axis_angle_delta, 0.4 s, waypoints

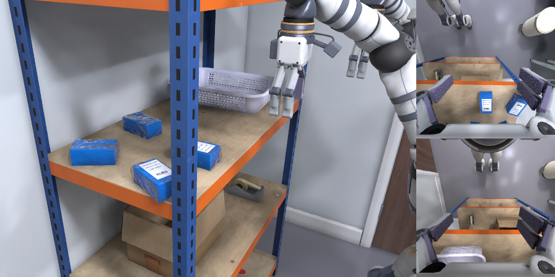R 281 -13 1150, 0 0 -100, 0 100 0, 120. L 370 351 1139, -3 -1 -100, -2 100 -1, 120. Camera 189 1062 1385, 42 -81 -42, -88 -48 3

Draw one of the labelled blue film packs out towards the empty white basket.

right position: 0.0 0.0 0.0; gripper: 12.0
left position: 3.9 3.7 -11.9; rotation: 0.08 0.97 0.23 11.7
